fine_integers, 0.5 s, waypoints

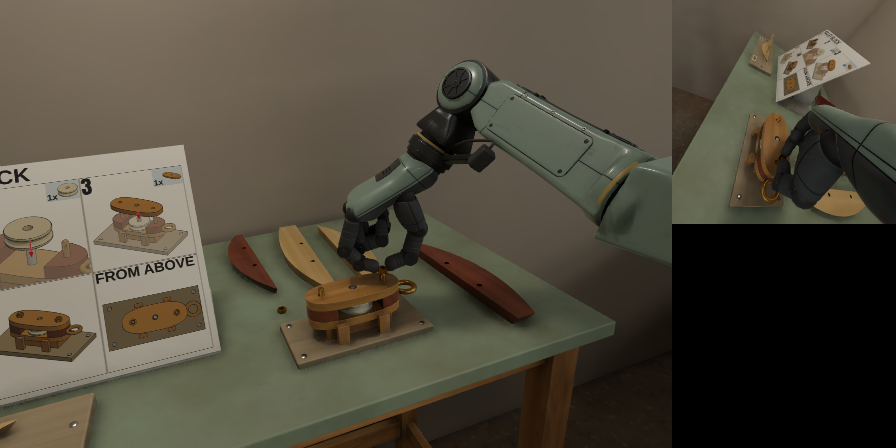R 580 -313 85, 0 0 -100, 94 33 0, 0, tips 22 42 129, 25 68 131, 8 53 78, -13 51 69. Base. Camera 416 232 378, 36 -86 -36, -93 -36 -6
58023,-31277,8457,-18132,-25597,-28,0,2225,4183,12862,2468,6827,13084,811,5330,7765,-1338,5067,6880,0,0,0

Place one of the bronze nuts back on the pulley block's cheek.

57951,-31300,7637,-18971,-25003,-29,51,2316,4500,12740,2482,6486,12948,811,5331,7756,-1336,5071,6872,-10,0,0
